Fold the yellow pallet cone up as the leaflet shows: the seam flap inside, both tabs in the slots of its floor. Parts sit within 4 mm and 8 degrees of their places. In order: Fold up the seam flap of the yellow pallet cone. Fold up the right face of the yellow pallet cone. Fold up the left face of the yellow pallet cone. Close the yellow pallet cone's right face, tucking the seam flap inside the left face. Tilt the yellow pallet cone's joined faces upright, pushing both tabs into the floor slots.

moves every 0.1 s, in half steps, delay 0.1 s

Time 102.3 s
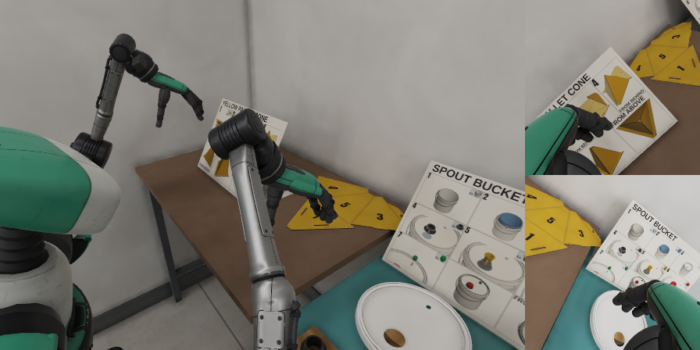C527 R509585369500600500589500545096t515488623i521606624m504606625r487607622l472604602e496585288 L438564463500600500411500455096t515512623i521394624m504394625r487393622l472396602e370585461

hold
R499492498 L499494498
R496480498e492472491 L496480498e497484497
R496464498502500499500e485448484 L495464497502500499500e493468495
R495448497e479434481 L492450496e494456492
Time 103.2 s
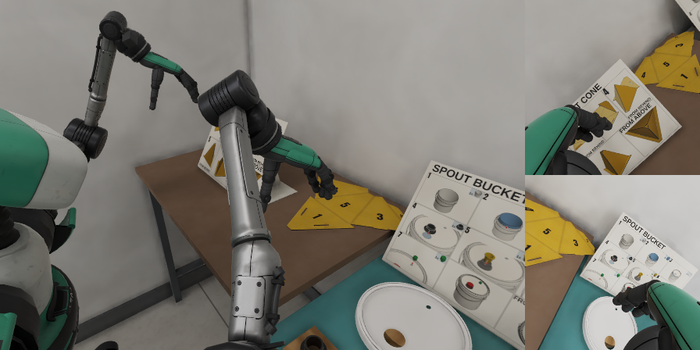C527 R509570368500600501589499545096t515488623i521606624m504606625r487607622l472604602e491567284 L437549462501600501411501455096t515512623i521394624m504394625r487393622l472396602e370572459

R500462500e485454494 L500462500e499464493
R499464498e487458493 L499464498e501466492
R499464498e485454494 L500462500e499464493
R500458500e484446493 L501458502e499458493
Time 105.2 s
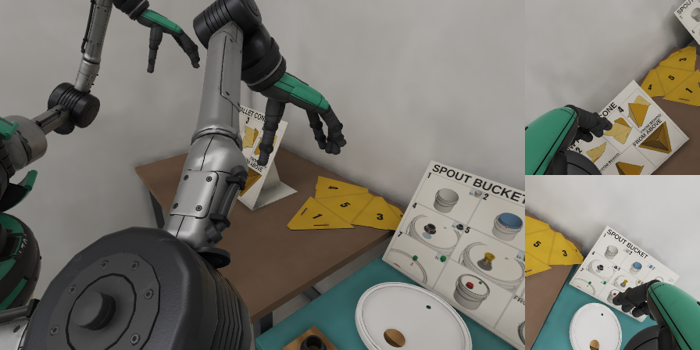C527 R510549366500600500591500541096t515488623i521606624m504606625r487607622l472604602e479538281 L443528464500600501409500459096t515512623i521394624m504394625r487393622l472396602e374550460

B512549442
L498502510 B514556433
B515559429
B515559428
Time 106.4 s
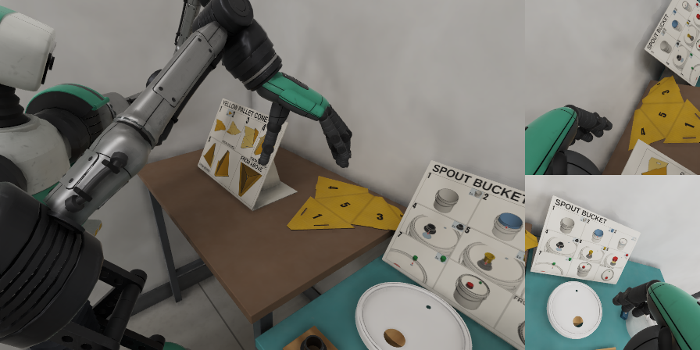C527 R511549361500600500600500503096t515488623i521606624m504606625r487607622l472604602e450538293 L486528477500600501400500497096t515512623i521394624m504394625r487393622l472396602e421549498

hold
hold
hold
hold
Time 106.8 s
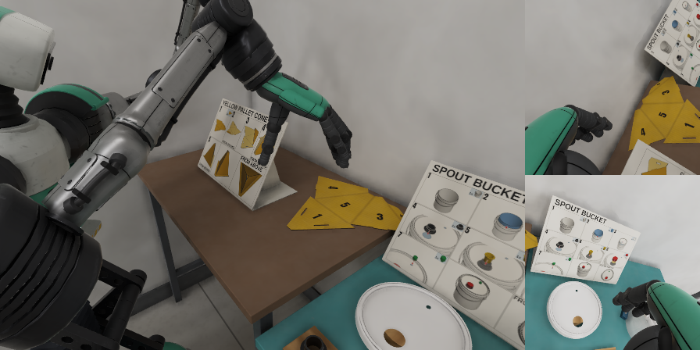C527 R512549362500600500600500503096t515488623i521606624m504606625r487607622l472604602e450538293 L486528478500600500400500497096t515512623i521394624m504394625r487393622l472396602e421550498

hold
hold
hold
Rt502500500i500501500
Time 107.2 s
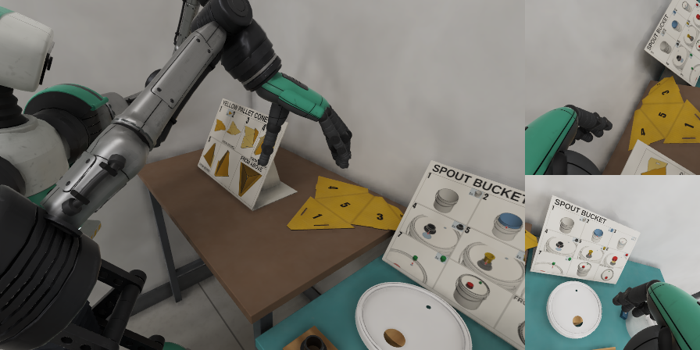C527 R511549362500600500600500503096t515488623i521606624m504606625r487607622l472604602e450538293 L486528477500600500400500497096t515512623i521394624m504394625r487393622l472396602e421550498

Rt524515503i501509496m500505499r500501500
Rt552545494i502520490m500517497r499510496l499503498
Rt557574475i505535476m500530490r498521491l496505496
Rt529589456i505532475m500537481r496525486l491512490
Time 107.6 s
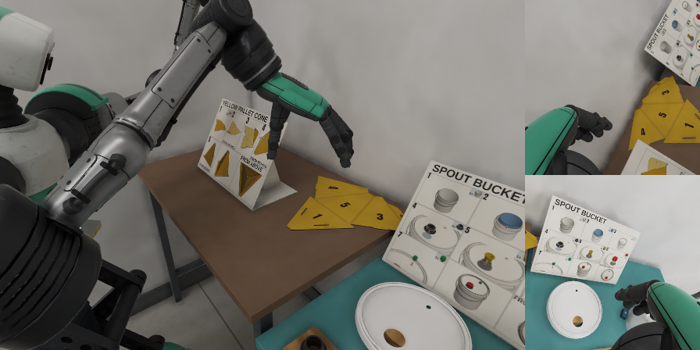C527 R511549362500600500600500503082t566527618i523625615m504624622r487617618l471606602e450538293 L486528477500600500400500497096t515512623i521394624m504394625r487393622l472396602e421550498

Rt494574457i503518483m501524486r496525482l489518483
Rt480544474m501513490r497516487
Rt483519489i501502497m500507493r499511490l496508491
Rt490507497l498504495
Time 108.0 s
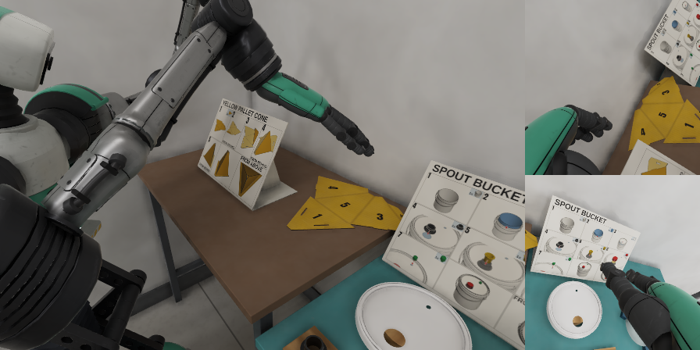C527 R511549362500600500600500503029t560602575i526640601m504651604r483643599l461621588e450538293 L486528477500600500400500497096t515512623i521394624m504394625r487393622l472396602e421550498

Rl499502497 E499503
Rt497502499i500503496 E494518
Rt498501500l499502497 E488537
E484546
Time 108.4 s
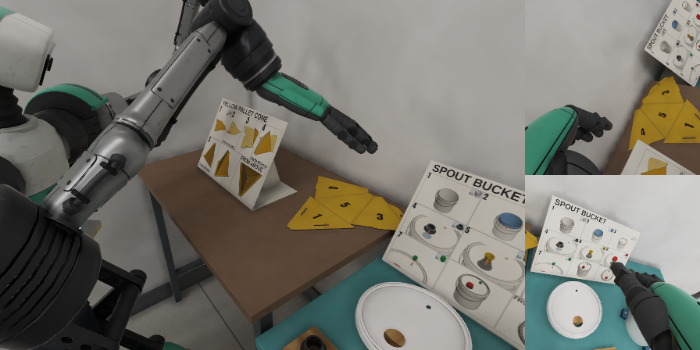C527 R511549362500600500600500503028t556604574i526641601m504653602r483645598l460621588e450538293 L486528477500600500400500497096t515512623i521394624m504394625r487393622l472396602e421550498

Rt499500500l500503497 E488536
hold
Rt501500500l500502497
Rt501500500
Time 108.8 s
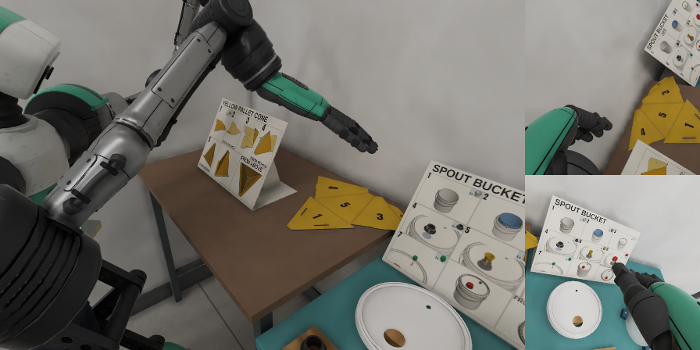C527 R511549362500600500600500503028t555604574i526641601m504653602r483645598l460623585e450538293 L486528477500600500400500497096t515512623i521394624m504394625r487393622l472396602e421550498

Rl500499500
hold
Rt501500500
R498506504500498500500 L503504497t500498501i500502501m500503500r500503500l500502501
R500534522501490498500 L527532488500496496500t500492501i500508501m500508500r500508500l500506503e482506512
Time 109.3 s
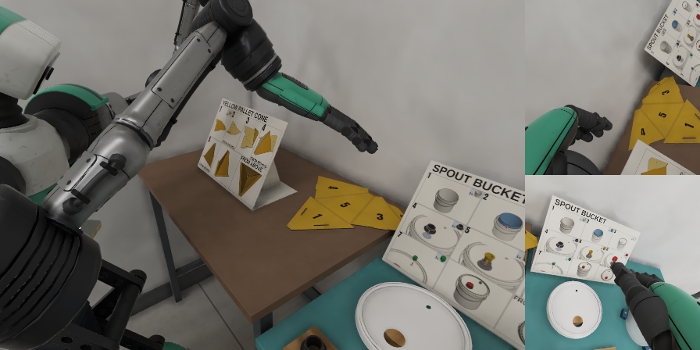C527 R511549362500600500600500503028t557603574i526641601m504653602r483645598l460622585e450538293 L486528477500600500400500497096t515512623i521394624m504394625r487393622l472396602e421550498

R502566542500482496500t499500500 L555566478501494492500t500489501i500511501m500512500r500512500l500508504e471512518
R503582555500478496500t498501500 L566584473500492489500t500488500i500513500m500512500r500512500e473522517
R505580559500478494500 L566584472500492489500t500488500i500511500m500512500r500512500l501504502e488528508
R506584559502478494500t499500500 L567588470500492489500t500488500i500512500m500512500r500512500l501507503
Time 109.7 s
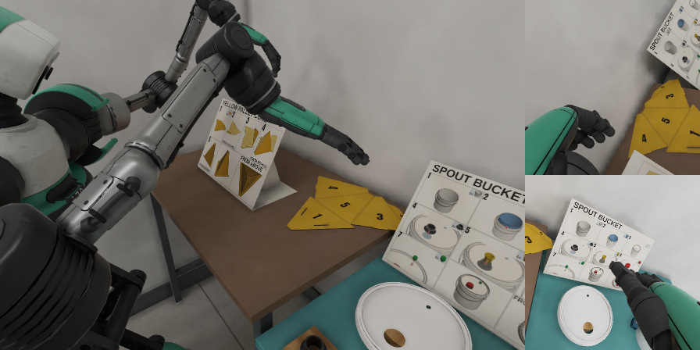C527 R512562370502600500599498516028t557603574i526641601m504653602r483645598l460622585e452545294 L497541473505600501400505493076t515499624i521408625m504407625r488407622l472404606e417553501

R504582558502476494500 L570586469501492487500t500486500i500512500m500512500r500512500l500512503
R504586558502476494500 L568590468501492487500t500487500i500511500m500512500r500512500l500509502
R505582561502476494500t500501500 L564590471501492487500t500489500i500512500m500512500r500512500l500510500
R505580561504478495500 L565592475501492487500t500491500i500505500m500510500r500507500l500511500
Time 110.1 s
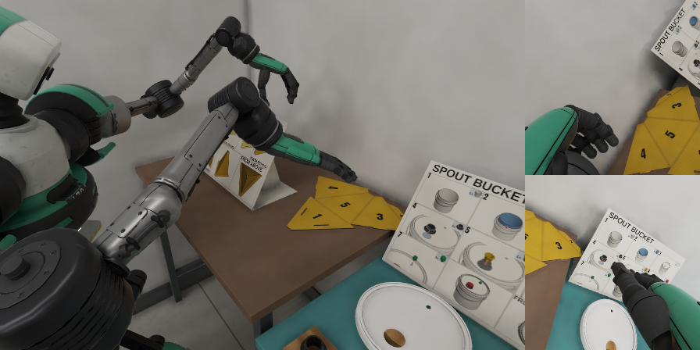C527 R513580383506600502595494532029t556603574i526641601m504653602r483645598l460622585e454554298 L511559467513599503402513487046t515483624i521423626m504422625r488422622l472415609e419560499

R507578560504478495500 L566592482501492487500t500498500i500505500m500505500r500505500l500511500
R506580557502476494500 L565592484501492487500t500498500i500503500m500503500r500503500l500505500
R503582554502476494500 L563592483501490487500t500501500i500501500m500501500l500504500
R503584554504478495500 L563594483502490486500t500492498i500504499m500503499
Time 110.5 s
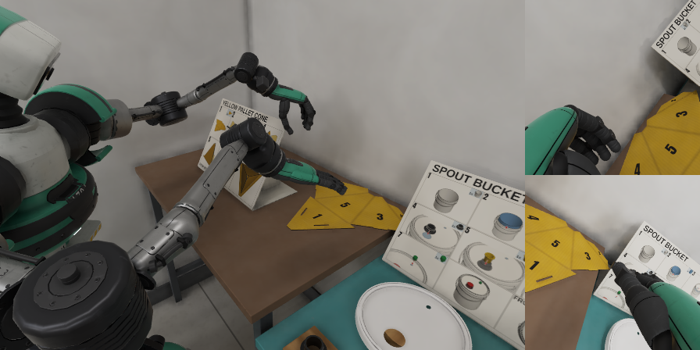C527 R514596395508600504587491548028t556604574i526641601m504653602r483645598l460622585e456562303 L525578463520598504404521482034t515478624i521429626m504430625r488429622l472426609e423568496

R507584555504478495500 L565594484504492486500t500499500i500501500m500501500r500501500l500502500
R508584558504478495500 L567594485503492488500t500496500i500503500m500501500
R507586560505478493500 L570590484503490488500t501490498i500506499m500503499
R506586559505476493500 L569590486504490486500t500500501i500499500m500499500
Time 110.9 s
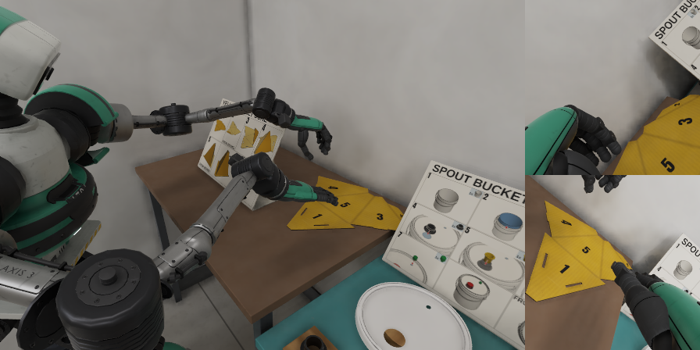C527 R515614407510599508578487561028t556604574i526641601m504653602r483645598l460622585e457570311 L539598461527596507407528476028t515475624i521432625m504431625r488430622l472428609e429577488

R506586557504476495500 L567590485504490486500i500498500
R506582559504478495500 L568590488504490486500
R507582561506478496500 L570592488504490486500t500503500
R508582564506478496500 L567590489504492486500
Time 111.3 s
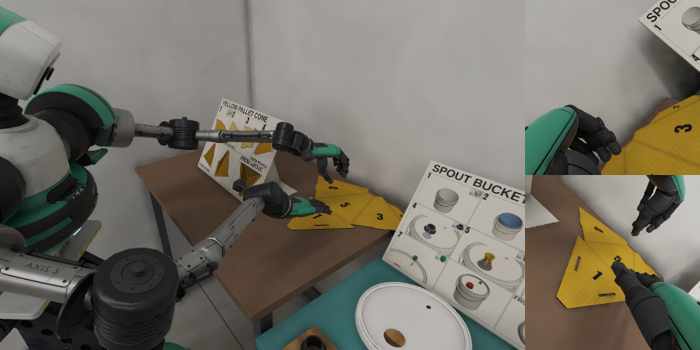C527 R516631420511599513567483573028t556604574i526641601m504653602r483645598l460622585e456578322 L554616458535593512412537471029t515475625i521431625m504431625r488430622l472428609e437584476

R509578560506480496500 L560582491503492488500e537516422
R508548538504486495500 L537552494504494491500
R505518513
hold
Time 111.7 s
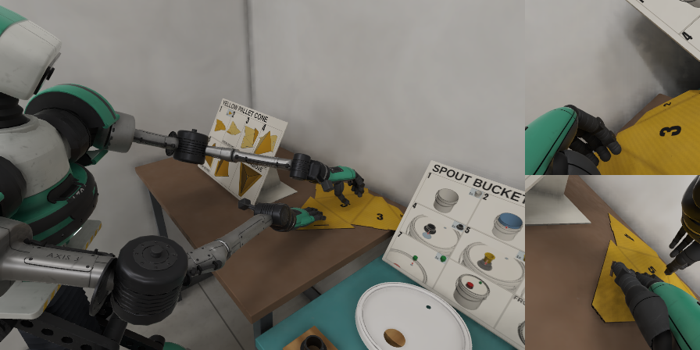C527 R517644430511598517556480580028t556604574i526641601m504653602r483645598l460622585e454582333 L564630457540590515416543468030t515476624i521431625m504430625r488430622l472428609e442587465

R498498499
hold
hold
R504514502 L502518501
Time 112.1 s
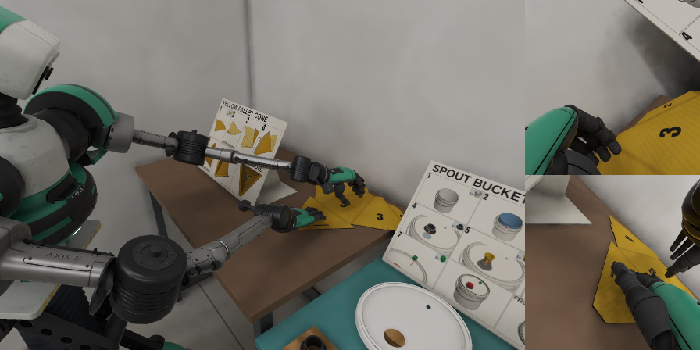C527 R517644430512598517557479580028t556604574i526641601m504653602r483645598l460622585e454582333 L564630457541590516416543468030t515476624i521431625m504430625r488430622l472428609e442587465

R506528502 L502532501499500502500
R503532503 L500536500
R501522503e498500514 L498526499
R490514502 L489516500
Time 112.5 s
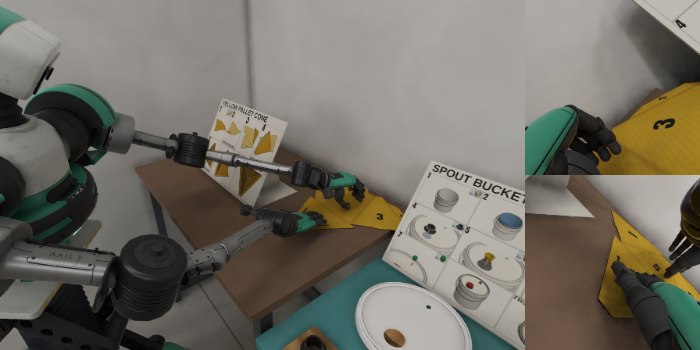C527 R518649430512598518557479580029t556604574i526642599m504654601r483645598l460622585e453584336 L564635457540590515416543468029t515475624i521431625m504430625r488430622l472428609e443588462

R479510504497500501500i501501498 L479514504
R464510509i502501498m501499502 L466510508t500506501
R452508510i503501498m502498503 L457506510t499508502
R449506509497500503500m502497504r500499501 L454506507500502500500t498510502
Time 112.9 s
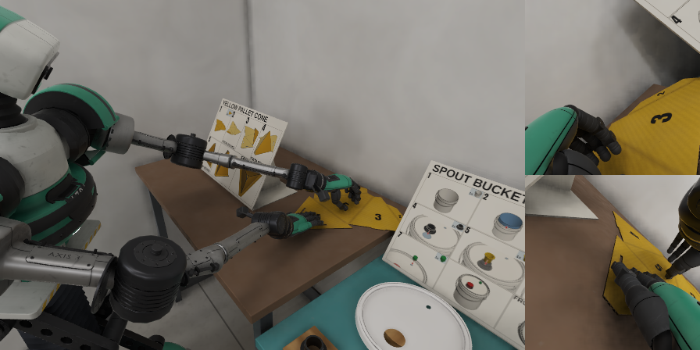C527 R513650431513597519557477579031t556604574i525644597m503656599r483646597l460622585e453584333 L560636457540590515416543468023t516469623i521431625m504430625r488430622l472428609e438591469

R454504507i503500498 L459508504t498511502
R464506504497502503500i503500498m502496504 L469510502501504503500t498512502
R474506504497504503500i502500497 L478510500501504503500t498513502
R484504502m503496505 L487510499t498514502
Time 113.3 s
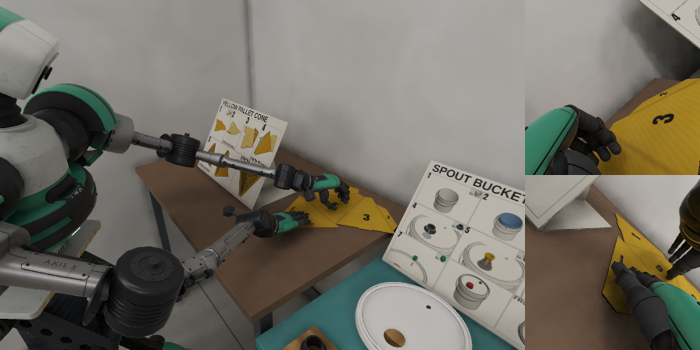C527 R505650432513597518558478578030t556604574i527644597m504655600r483645597l460622585e453586330 L552636457541590515415543470024t516470623i521431625m504430625r488430622l472428609e432592475

R493504501 Lt498515502
Ri500500499m503495506 Lt498517502
Ri499501500 L497510501t498518502
R496506500m502494506r500498502 L496510500t497518502
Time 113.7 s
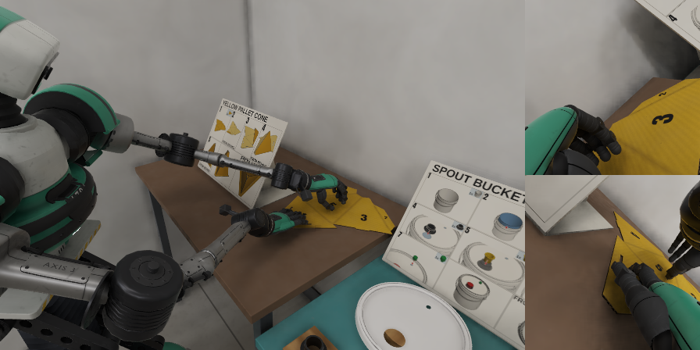C527 R504649433513598518559478578031t556604574i528644594m504655600r482645597l460622585e452586330 L551635457541590514415543470025t516471623i521431625m504430625r488430622l472428609e432592475

R485508505497502503500i499500502m502495505 L488512497501506503500t497519502
R475512509497506503500m502494506 L482514492501510503500t497519502
R469512513497512503500r500499502 L482514486500514500500t498519502e487496521
R469512513497514503500m503494507 L484514480500518500500t499519502
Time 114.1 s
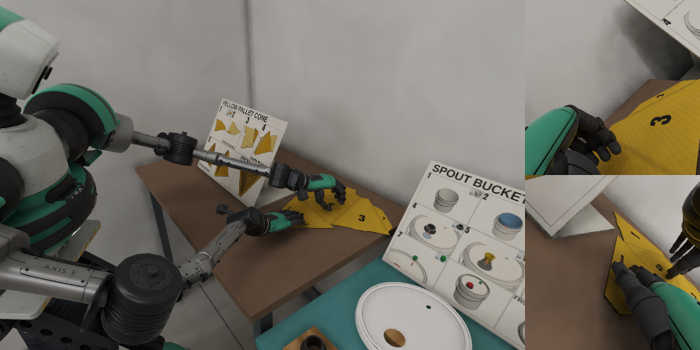C527 R501650434514597518563478574031t556604574i527645595m503655599r482646596l460622585e451589330 L549635456542590512414544475027t513473624i521431625m504430625r488430622l472428609e430591478

R471510512495516502500i500499502 L488516477499520502500t501520502
R473508508494518504500r500499501 L489516474499522502500
R472506505496518505500m504492509 L486516470499522502500t505520501
R472508504497518503500i500497503r501499501 L480518465499524502500t507519501
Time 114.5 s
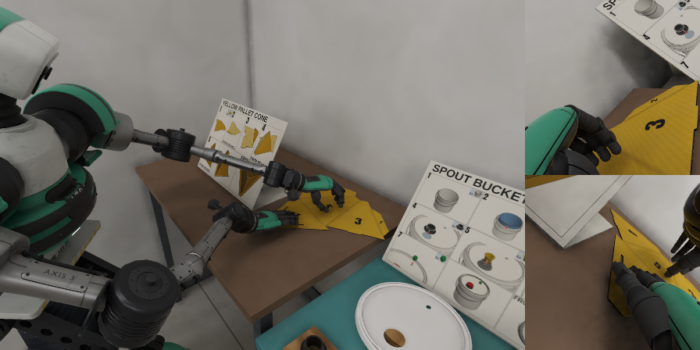C527 R495650436516597515572478566031t556604574i527645596m504656599r482646596l460622585e449593331 L547635451543590507411544488030t509476624i521431625m504430625r488430622l472428609e428590482

R469508502497520503500i500496504m503491510r501498502e496504509 L475518461499524502500t509518501
R463508500496522505500i500497503r501498502e512478514 L470518457499524502500t510517502
R454506496496522505500i500499501m502491510r501497503e524456515 L462520451499526502500t511517502
R447508491496520505500e524452515 L452522449499526502500t512516502
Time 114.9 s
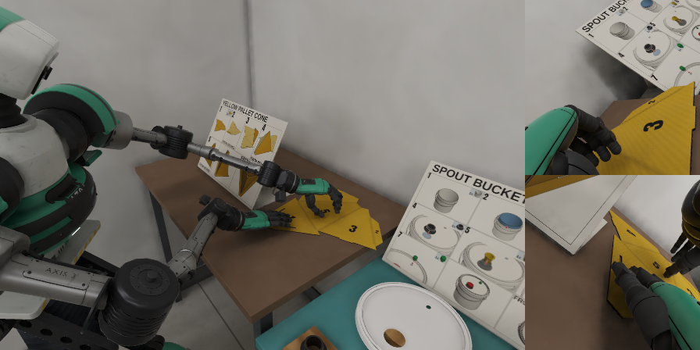C527 R488649436519597513581477554030t556604574i527643597m505654601r483645598l460622585e450590333 L542634443544590500410544504031t510477624i521431625m504430625r488430622l472428609e425588485

R439508485496518505500r500498502e519458512 L440522446498522504500
R432508482498518506500m502491509e514466513 L430520444497520503500t512516501
R425508477498516506500e511474511 L423522441497520501500t511516501
R423508476496516505500e508482512 L418524442499520502500
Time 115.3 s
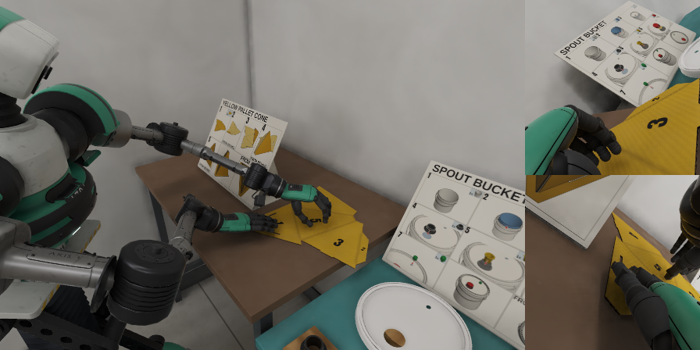C527 R475649432521597511588477542030t556604574i527643597m505654601r483644598l460622585e453583335 L529635432543590493412544517030t516476624i521431625m504430625r488430622l472428609e419588490

R419508476495516507500i499500500e502490516 L416522441499520502500
R417506480497516507500i500500499m501491509e497498523 L416522443498520504500
R419508485498518506500e493506527 L417522445498522504500t506518501
R422512489498518506500e489516532 L420524449499522502500t505518501
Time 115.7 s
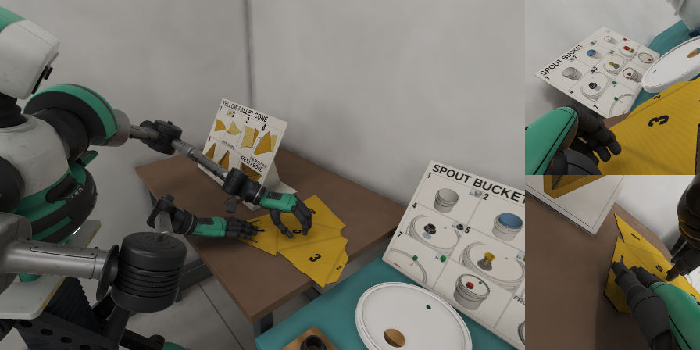C527 R460649428522597509592477531029t556604574i527643597m505654601r482644598l460622585e453583339 L513635421542590487415544530029t517474624i521431625m504430625r488430622l472428609e413587494

R431512493496518505500 L426524454499520502500
R441510495495516507500i500500501m501490510 L435522459498518504500t504520502
R451508497497512507500i500499501m501489511 L447520467498516504500
R463506495500508506500 L459514474500512504500
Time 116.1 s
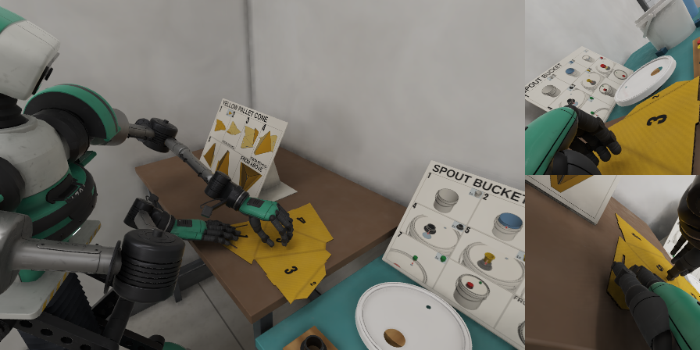C527 R448650427523597505595477520030t556604574i527644596m504655600r482645597l460622585e450586345 L501635413540590481420544540027t516473623i521431625m504430625r488430622l472428609e410586497

R477508497i500500501m501489512 L476492479504510510500t505521502
R492510499i500501500m501489512 L495470481508510517500t505520502
R506516500497500507500i500499501m501488512 L516472468514512523500t502515501
R514522502m501488512 L528484449517512527500t497494500
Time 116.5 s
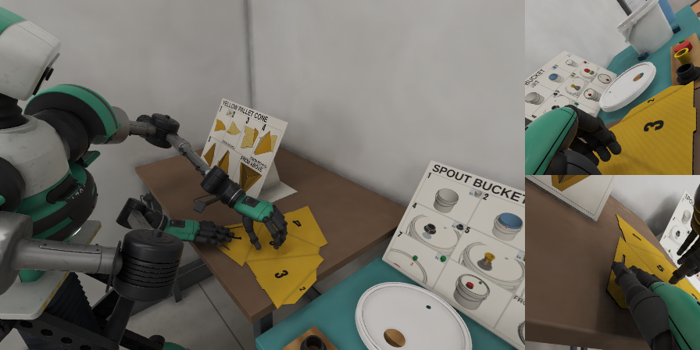C527 R446650426523597505595476518030t556604574i527644597m504655600r482645597l460622585e449587346 L499631408528595484419533548047t520493626i521431625m504430625r488430622l472428609e416582496

R513524501i500496504r501498503 L532494435518512529500t495485499e593484439
R510522498i500500499m501488512 L533498433518512529500t496484499
Ri500496504m501487513 L533500432519512527500t497490499
Ri500500499 L530502428521512528500
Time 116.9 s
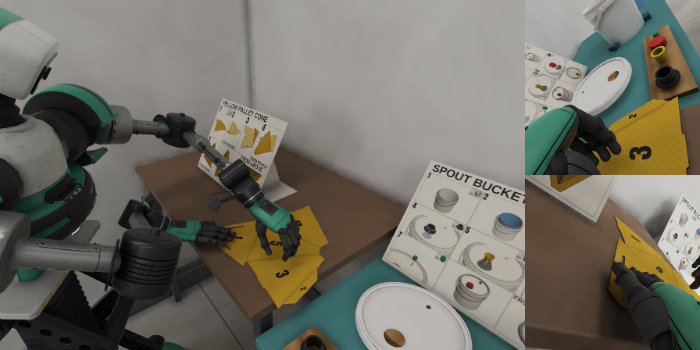C527 R447651427526596505595474518030t556604574i527643597m504654601r482645597l460622585e449587347 L505631393505600497420506559031t515477625i521431625m504430625r488430622l472428609e434579482

Ri500500499 L531502431521512526500
Ri500500498m501487513r500498502 L534502434522510525500
R505518498i500496503m501486513 L537504433522510525500
Ri500500498m501486514 L536504435520510524500
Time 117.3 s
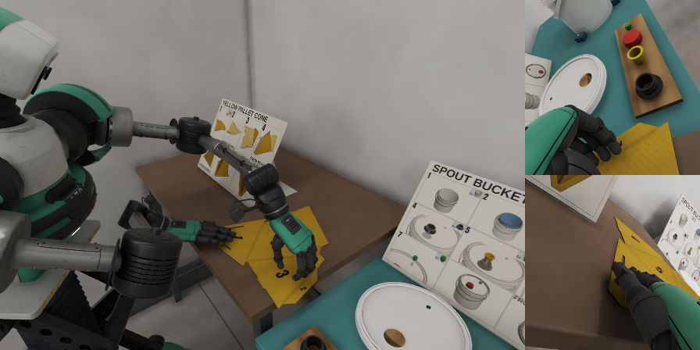C527 R447651427526596505595473518030t556604574i527644597m504654601r482645597l460622585e449587347 L510631381488599511425484564030t515476625i521431625m504430625r488430622l472428609e449576460

Ri500499498 L524504458512508514500
Ri500501497 L510502487505502504500
Ri500499498m501485514r500498503
Ri500500497m501485515 L503502503
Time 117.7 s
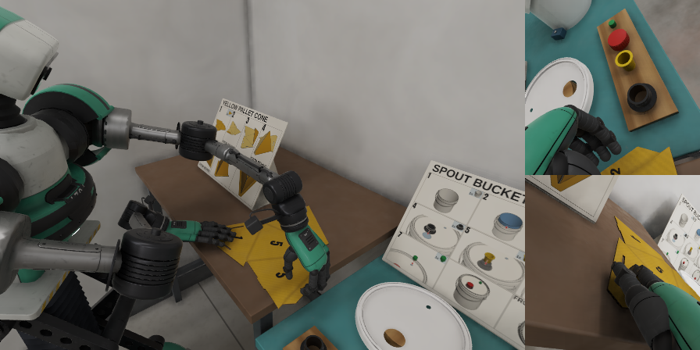C527 R447651427526596505595474518030t556604574i527644595m504655600r482646597l460622585e449587347 L512631376482597517428475565030t515476625i521431625m504430625r488430622l472428609e452575450

Ri500498502m501484515
Ri500500502
Rm501484516
Ri500500502m501484516
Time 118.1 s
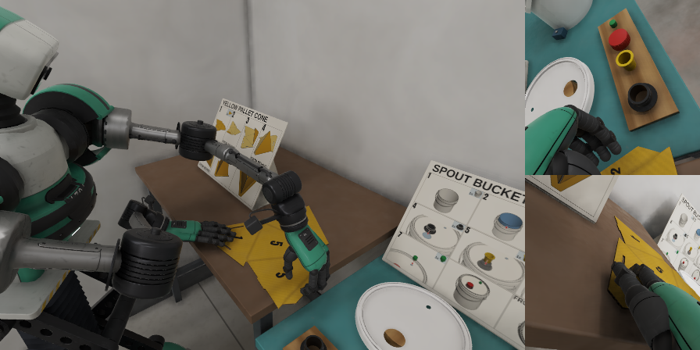C527 R447651427526596505595474518030t556604574i527644595m504655600r483646597l460622585e449587347 L513631376482597517428475565030t515476625i521431625m504430625r488430622l472428609e452575450

Ri500499502m501483516 L503502503
Rm501483516r500497502 L505504504
hold
Ri500499502m501483516
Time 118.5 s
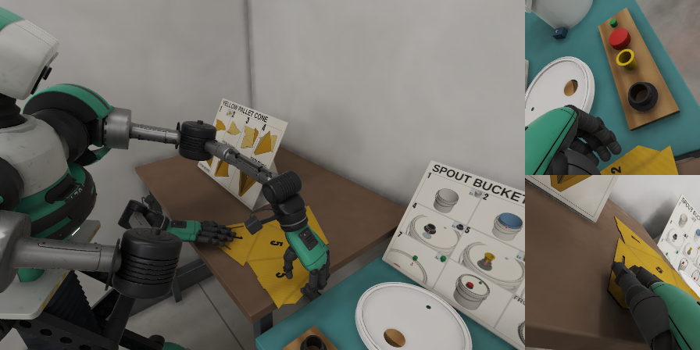C527 R447651427526596505595473518030t556604574i527644596m504654601r482645597l460622585e449587347 L513632376482597517428475565030t515476625i521431625m504430625r488430622l472428609e452575450

Rr500497502
Rm501482516r500496503
R505520498 L512510498502500505500
R505522498r500497504 L524528495510498513500
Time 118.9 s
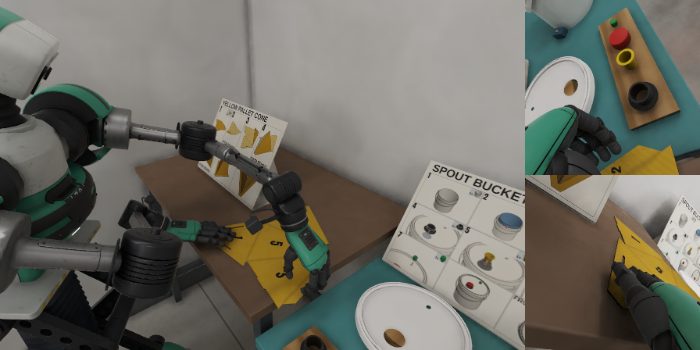C527 R448651427526596505595473518030t556604574i527644596m504654601r482644597l460622585e449587347 L514633376480596518428473564030t515476625i521431625m504430625r488430622l472428609e452575449

R503524497r500498503 L526538494516498518500
Rm501481517r500497504 L517536496516498518500
Ri500498501 L504526502510500513500
L492514509
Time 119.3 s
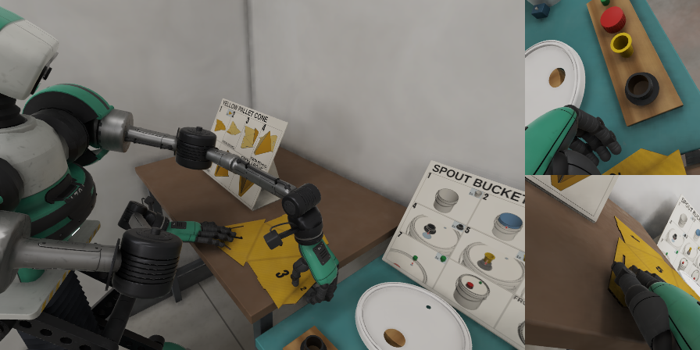C527 R447651427526596505595473518031t556604574i527645595m505655600r483645596l460622585e449587347 L516639376469592526432460561030t515476625i521431625m504430625r488430622l472428609e453575434

Rm501480519 L489506515502500501500
R504520500m501479519 L489502517
Ri500497502m501479519 L493498512
Ri500498501r500496505 L498492506e503490514
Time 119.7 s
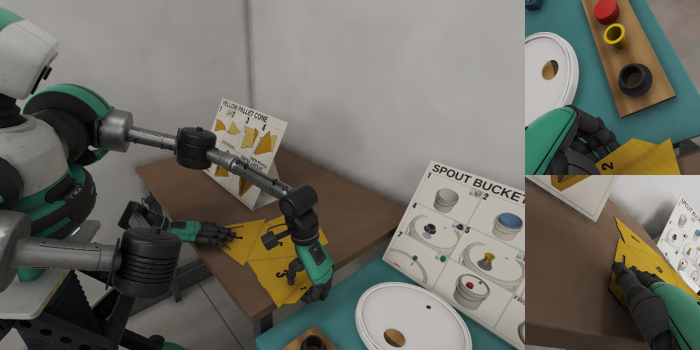C527 R447651427527596505595473518031t556604574i527644596m505655600r483645596l460622585e449587347 L513639378469591527432459560030t515476625i521431625m504430625r488430622l472428609e453576439

Ri500497502m501478520 L501484503
Ri500498500 L499476502
Ri500498501m500477520 L497468503
Ri500500498 L494460504
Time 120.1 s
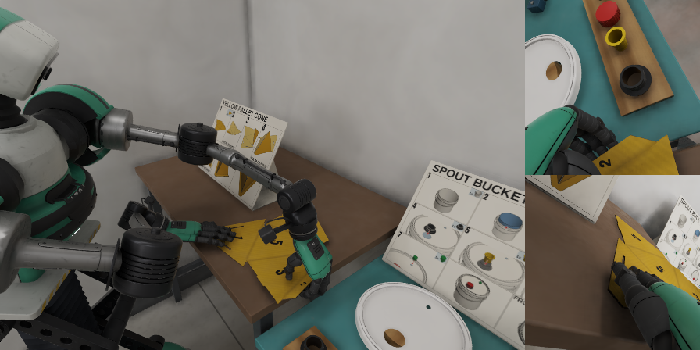C527 R447651427527596505594473518031t556604574i527644595m505655600r483645597l460622585e449587347 L512634378469591527432459560030t515476625i521431625m504430625r488430622l472428609e454573441

Ri500499499r499496505 L493450506
Ri500499500m500476520 L488442508
Ri500499501m500476521 L482436512
Ri500499502 L476432516
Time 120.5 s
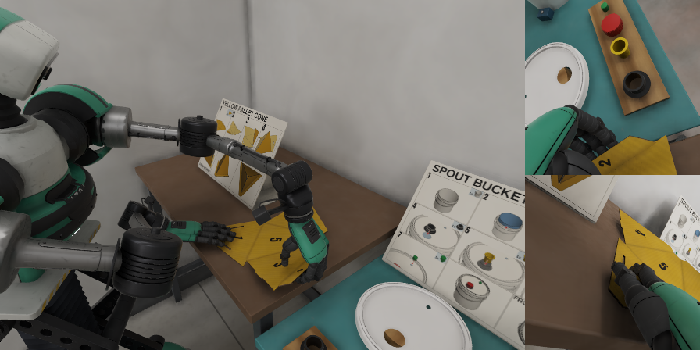C527 R447651427527596505594473518030t556604574i527644594m504655600r482645597l460622585e449587347 L509621380470591527431459560030t515476625i521431625m504430625r487429622l472428609e454569446

Rm501475521 L470432520r500502499
Ri500499502 L465436522e495470542
Ri500499502 L463442521r500503499
Ri500501499m501474521 L463450521
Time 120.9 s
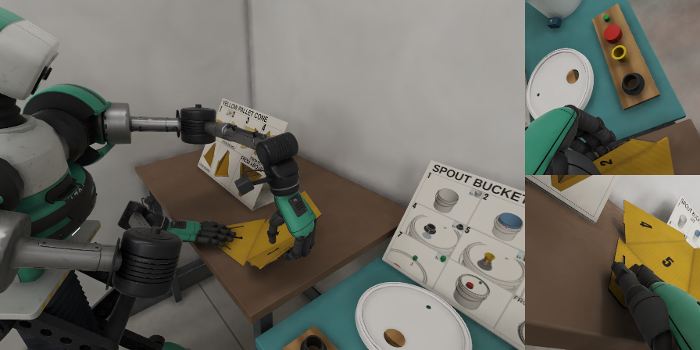C527 R447651427527596505594473518030t556604574i527644595m504654601r482645597l460622585e449587347 L502609383470591527431460560030t515476625i521431625m504430625r487429622l472428609e453563455

Ri500501500m501474521 L468464519m500501500
Ri500500501 L476474516
Ri500498503m500474522 L492490508r500503499
Ri500498502 L514510497
